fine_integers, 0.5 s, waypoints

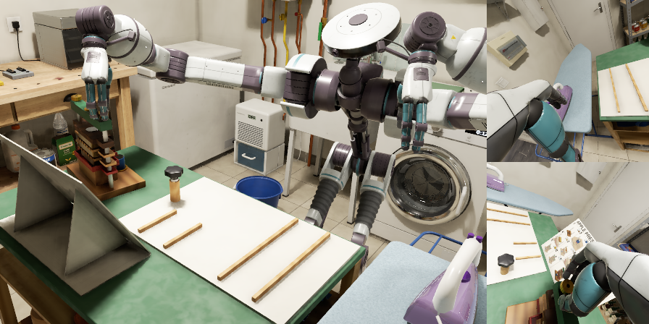R 775 -518 269, 0 -1 -100, 84 55 -1, 34, tips 22 32 153, 33 86 155, 9 85 154. L 514 251 286, 0 0 -100, -94 -34 0, 119, tips 21 14 152, 30 -130 154, 6 -130 154. Camera 1583 394 684, -78 -44 -44, -50 87 3
77468,-51820,26871,14891,27607,-206,3379,2150,3162,15309,3326,8636,15474,909,8525,15426,51369,25111,28587,25707,-18030,-4,11900,2140,1356,15193,2991,-12963,15359,579,-13014,15447

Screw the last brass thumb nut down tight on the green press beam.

77563,-51778,26824,11784,29116,-16,2531,2155,3710,15308,3362,8018,15445,906,8156,15403,51421,25164,28577,25697,-18025,-13,11900,2140,1352,15194,2991,-12961,15359,579,-13013,15447
